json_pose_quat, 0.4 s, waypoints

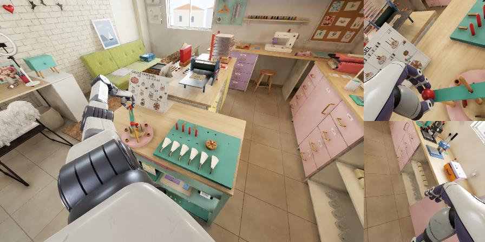R 514 -137 423, 0 0 -100, 96 -29 0, 96, tips 15 -12 123, 21 106 124, 4 106 125, -13 107 122, -28 104 102. L 288 843 200, 0 -1 -100, -100 -5 0, 17, tips 16 -31 124, 24 -63 125, 6 -62 125, -10 -42 56, -22 -42 51. Head 51 42. Camera 103 65 720, 47 58 -67, 77 -63 0
{"right": {"position": [0.514, -0.137, 0.423], "rotation": [0.001, 0.805, 0.594, 0.001], "gripper": 0.096, "thumb": [0.015, -0.012, 0.123], "index": [0.021, 0.106, 0.124], "middle": [0.004, 0.106, 0.125], "ring": [-0.013, 0.107, 0.122], "little": [-0.028, 0.104, 0.102]}, "left": {"position": [0.288, 0.843, 0.200], "rotation": [0.002, 0.723, -0.691, 0.002], "gripper": 0.017, "thumb": [0.016, -0.031, 0.124], "index": [0.024, -0.063, 0.125], "middle": [0.006, -0.062, 0.125], "ring": [-0.010, -0.042, 0.056], "little": [-0.022, -0.042, 0.051]}, "head": [0.886, 0.733]}

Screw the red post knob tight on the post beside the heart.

{"left": {"position": [0.289, 0.841, 0.200], "rotation": [0.002, 0.732, -0.681, 0.002], "gripper": 0.003, "thumb": [0.015, -0.033, 0.124], "index": [0.023, -0.062, 0.125], "ring": [-0.009, -0.043, 0.056]}}
